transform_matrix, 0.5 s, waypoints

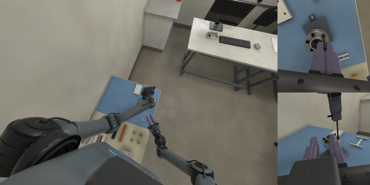R 309 -20 181, 61 79 0, 79 -61 0, 24. L 435 69 185, 0 0 -100, -39 -92 0, 4. Base. Camera 207 25 1013, 29 16 -94, 47 -88 0
right matrix: 0.002 0.789 0.615 0.309 -0.001 -0.615 0.789 -0.020 1.000 -0.002 -0.001 0.181; gripper: 0.024
left matrix: 0.921 -0.390 0.001 0.435 -0.390 -0.921 -0.001 0.069 0.001 0.001 -1.000 0.185; gripper: 0.004
base: 0.000 0.000 0.000

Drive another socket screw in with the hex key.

right matrix: 0.002 0.788 0.615 0.309 0.000 -0.615 0.788 -0.020 1.000 -0.002 -0.001 0.181
left matrix: 0.537 -0.844 -0.001 0.434 -0.844 -0.537 0.000 0.068 0.000 0.001 -1.000 0.184; gripper: 0.000
